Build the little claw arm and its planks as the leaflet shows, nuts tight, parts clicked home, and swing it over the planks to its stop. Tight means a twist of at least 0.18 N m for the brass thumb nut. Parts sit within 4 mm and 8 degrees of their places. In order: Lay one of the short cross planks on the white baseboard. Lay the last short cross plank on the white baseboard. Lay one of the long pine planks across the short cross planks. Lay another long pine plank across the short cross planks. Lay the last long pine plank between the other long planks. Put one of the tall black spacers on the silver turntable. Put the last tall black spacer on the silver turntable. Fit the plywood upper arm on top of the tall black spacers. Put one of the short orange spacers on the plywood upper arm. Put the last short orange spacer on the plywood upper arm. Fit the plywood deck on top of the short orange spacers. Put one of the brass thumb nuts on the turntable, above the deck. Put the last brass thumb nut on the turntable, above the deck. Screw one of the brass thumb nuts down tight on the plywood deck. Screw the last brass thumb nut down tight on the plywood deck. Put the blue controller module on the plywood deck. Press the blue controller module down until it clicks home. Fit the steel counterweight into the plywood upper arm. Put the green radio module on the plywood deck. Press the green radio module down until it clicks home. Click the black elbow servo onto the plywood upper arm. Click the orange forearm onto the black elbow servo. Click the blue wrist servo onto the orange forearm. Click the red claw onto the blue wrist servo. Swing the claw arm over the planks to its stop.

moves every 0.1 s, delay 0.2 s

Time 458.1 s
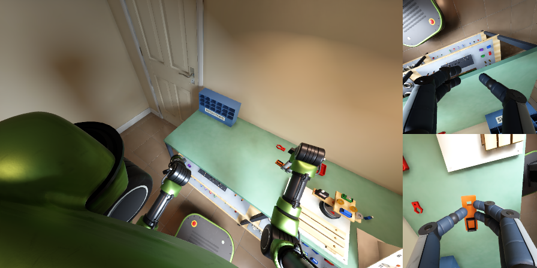C553 R614667324500600501430500429010t500487642i512514645m488514645e571652241 L473683329506597525453481586032t500526645i512476646m488476646e436646224

B486438515
B487443514
B488447513
B489453511
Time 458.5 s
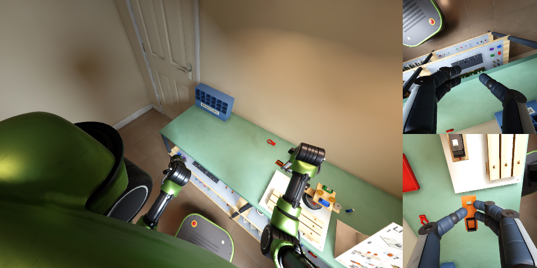C553 R614668324499600501430500429010t500487642i512514645m488514645e568652243 L473683329506597525453481586032t500526645i512476646m488476646e433646227

B490458510
B491465509
B493471508
B495477505
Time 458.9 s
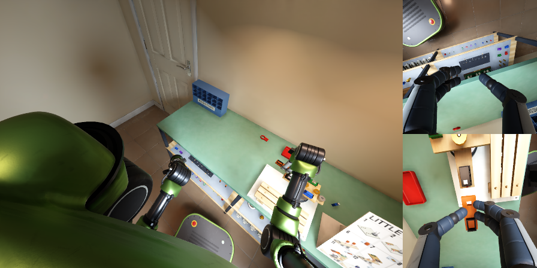C553 R613668324499600501430500429010t500487642i512514645m488514645e568652243 L473683329506597525453480586032t500526645i512476646m488476646e432646227

B496484504
B498491502
hold
hold
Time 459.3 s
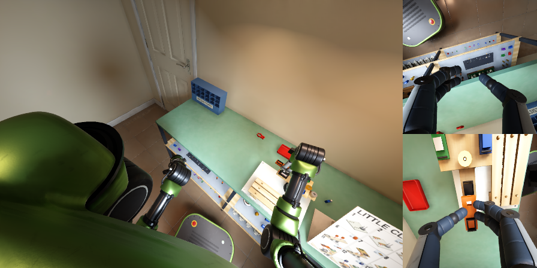C553 R613668324499600501430500429010t500487642i512514645m488514645e568652243 L473683329506597525453480586032t500526645i512476646m488476646e432646227

hold
hold
hold
hold
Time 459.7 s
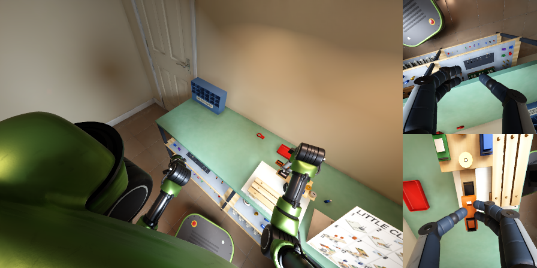C553 R614668324500600501430500429010t500487642i512514645m488514645e569652242 L473683328506597525453481586032t500526645i512476646m488476646e433646226

R499502500499500501500
R498506501498500502500
R498508501
R499509500499500502500
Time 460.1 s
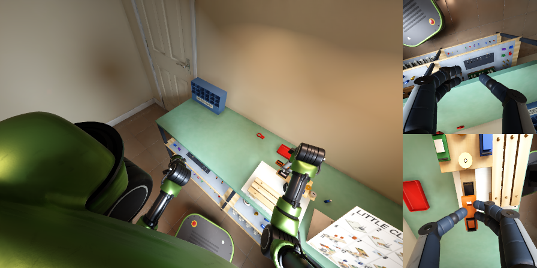C553 R614668324499600500430499429010t500487642i512514645m488514645e568652243 L473683328506597525453481586032t500526645i512476646m488476646e433646227

R500508499
R500507499
R500505499
hold
